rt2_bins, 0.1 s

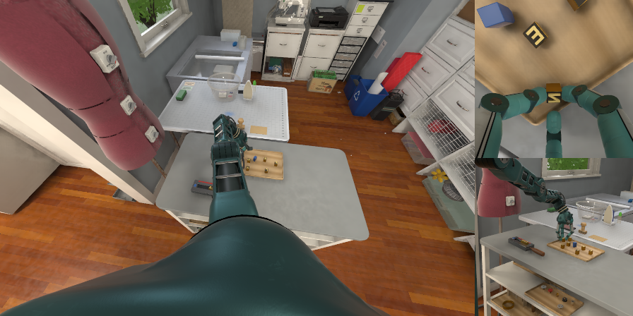R 640 84 770, -1 -1 -100, -33 95 0, 23, tips 0 -18 152, 15 9 155, -21 12 153. Base. Camera 102 10 1485, 57 8 -82, 14 -99 0

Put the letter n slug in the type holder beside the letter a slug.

0 128 128 135 128 128 128 220 128 126 129 128 128 128 128 128 128 128 128 128
